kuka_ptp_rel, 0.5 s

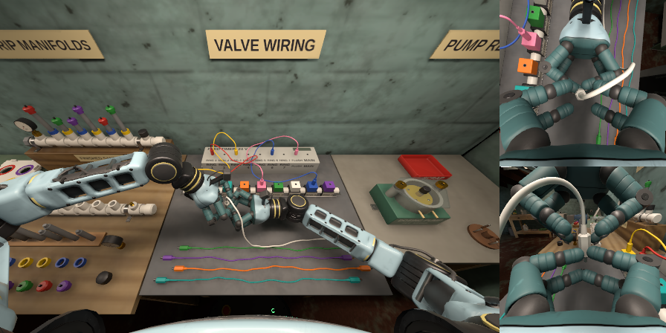R joints 23 34 -58 100 139 -42 -12, 365 75 124, -5 100 6, 100 5 -2, 2, tips 19 -6 104, 19 12 109, -19 4 109, -19 -4 110. L joints 74 58 -82 129 91 -61 74, 365 62 146, 0 -52 -85, -99 -10 6, 22, tips 18 19 109, 19 -19 109, -19 -20 109, -19 19 109. Torso joints 692. Base. Head 0 49. Camera 131 0 590, 66 0 -75, 0 -100 0

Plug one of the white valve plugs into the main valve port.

R: PTP_REL {A1 -0.04, A2 -0.03, A3 -0.01, A4 -0.05, A5 -0.02, A6 -0.01, A7 -0.06}
R: GRIP(0.0)
R: SET_index({index_x 0.0, index_y -0.1, index_z -1.8})
L: PTP_REL {A1 6.42, A2 -9.23, A3 -4.51, A4 0.11, A5 -7.17, A6 -12.98, A7 19.32}
